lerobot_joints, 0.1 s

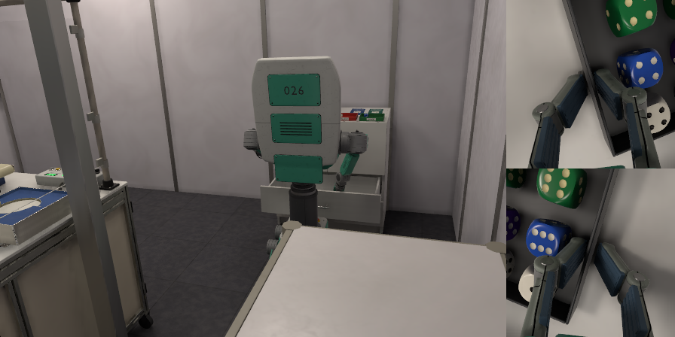R joints 79 -1 22 60 -46 -7 38, 565 -103 328, 24 27 -93, 4 -96 -27, 12. L joints 67 12 57 58 -94 -25 52, 570 98 328, 23 -28 -93, -9 -96 27, 11. Torso joints 67. Base. Camera -2207 -474 1594, 89 31 -34, 31 -95 -6
{"right_j1.pos": 79.0, "right_j2.pos": -1.0, "right_j3.pos": 22.2, "right_j4.pos": 60.4, "right_j5.pos": -45.5, "right_j6.pos": -6.5, "right_j7.pos": 38.3, "right_grip.pos": 10, "left_j1.pos": 67.3, "left_j2.pos": 11.7, "left_j3.pos": 56.7, "left_j4.pos": 57.8, "left_j5.pos": -93.6, "left_j6.pos": -25.2, "left_j7.pos": 51.9, "left_grip.pos": 9, "t1.pos": 67.3, "forward.pos": 0.0, "left.pos": 0.0, "turn_left.pos": 0.0}

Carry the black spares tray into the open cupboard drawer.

{"right_j1.pos": 78.9, "right_j2.pos": -1.1, "right_j3.pos": 22.0, "right_j4.pos": 60.3, "right_j5.pos": -45.5, "right_j6.pos": -6.3, "right_j7.pos": 38.4, "right_grip.pos": 16, "left_j1.pos": 67.1, "left_j2.pos": 11.6, "left_j3.pos": 56.6, "left_j4.pos": 57.7, "left_j5.pos": -93.9, "left_j6.pos": -25.0, "left_j7.pos": 52.2, "left_grip.pos": 16, "t1.pos": 67.2, "forward.pos": 0.2, "left.pos": -0.1, "turn_left.pos": 0.0}
